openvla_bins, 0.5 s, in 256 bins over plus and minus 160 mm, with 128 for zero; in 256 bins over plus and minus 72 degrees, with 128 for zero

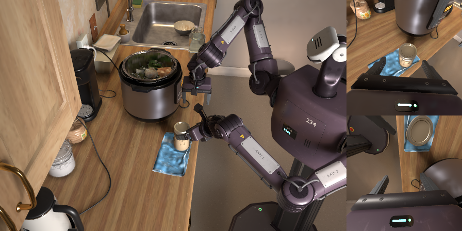R 97 -63 1528, 1 63 77, -100 -6 7, 88. L 64 62 1441, -47 11 88, 78 -42 47, 100. Camera 2079, 0 -74 -67

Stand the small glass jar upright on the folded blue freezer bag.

128 128 128 128 128 128 204 130 128 120 128 128 128 232
